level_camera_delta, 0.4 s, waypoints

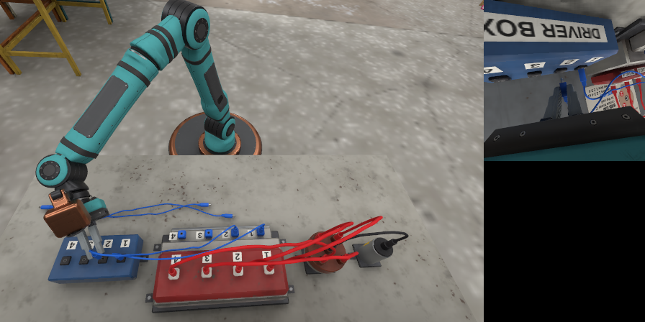R -320 620 150, 47 41 -78, 86 0 52, 12. Base. Camera 720, 6 81 59, 100 -8 0

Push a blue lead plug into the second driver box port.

R500511500502500501489 B500500500
